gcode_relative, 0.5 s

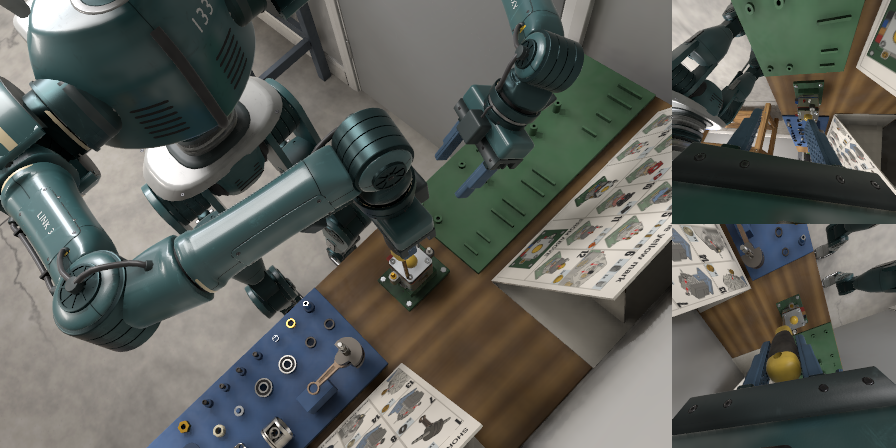R 458 49 241, 2 0 -100, -99 16 -2, 33. L 416 198 160, -22 -54 -81, 93 -38 0, 60. Base. Camera 692 -94 888, -42 14 -89, 66 72 -20

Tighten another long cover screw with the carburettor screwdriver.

T1 G91 G1 X1.3 Y2.6 Z0.4 A0.2 B0.3 C-54.8 S0.0
